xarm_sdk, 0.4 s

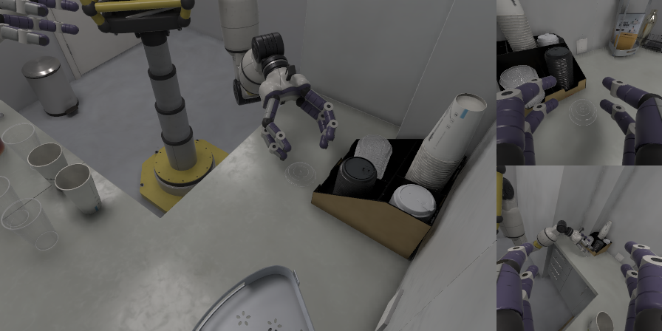R 567 -116 425, 4 96 -27, 92 7 37, 202, tips 29 -117 235, 29 116 235, -29 116 235, -29 -116 235. L 748 485 110, 91 19 -38, 20 -98 -2, 103, tips 29 64 234, 29 -64 235, -29 -64 235, -29 65 234. Camera 1418 259 813, -65 6 -76, 11 99 -2
right.set_servo_cartesian([567.3, -116.2, 424.8, 125.4, -62.6, 145.5])
right.set_gripper_position(850)
right.move_thumb(29.5, -116.6, 234.7)
right.move_index(29.5, 116.4, 234.7)
right.move_middle(-29.5, 116.4, 234.7)
right.move_ring(-29.5, -116.4, 234.7)
left.set_servo_cartesian([748.3, 484.8, 110.0, -177.2, -67.9, 8.9])
left.set_gripper_position(435)
left.move_thumb(29.5, 64.3, 234.4)
left.move_index(29.5, -64.4, 234.6)
left.move_middle(-29.5, -64.2, 234.6)
left.move_ring(-29.5, 64.5, 234.3)

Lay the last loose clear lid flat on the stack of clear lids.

right.set_servo_cartesian([567.4, -116.0, 424.9, 125.4, -62.6, 145.5])
left.set_servo_cartesian([752.6, 477.1, 98.4, -180.0, -68.2, 8.2])
left.set_gripper_position(438)
left.move_thumb(29.5, 64.5, 234.4)
left.move_index(29.5, -65.3, 234.6)
left.move_middle(-29.5, -64.5, 234.6)
left.move_ring(-29.5, 64.8, 234.4)
